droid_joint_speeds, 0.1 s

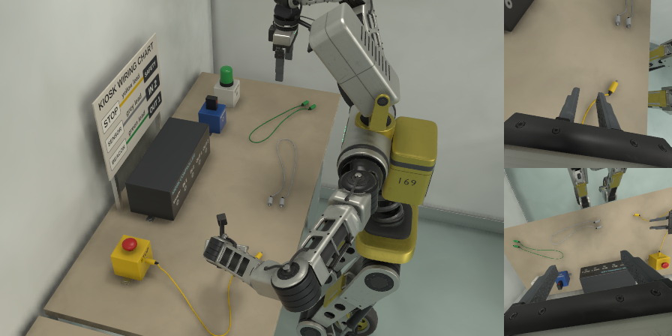R joints 156 33 -112 98 -35 102 -120, 313 -135 476, 0 0 -100, 0 100 0, 110. L joints 83 76 -111 111 -59 45 -74, 364 229 73, 4 -64 -77, -100 -6 0, 30. Torso joints 424. Base. Camera 58 1185 1268, 19 -73 -66, -97 -26 1

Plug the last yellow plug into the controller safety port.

[0.00, 0.01, 0.00, 0.04, -0.01, -0.02, 0.01, 0.00, 0.28, -0.18, -0.42, 0.02, 0.13, 0.29, -0.65, 0.72, 0.009, 0.000, 0.000, 0.00]
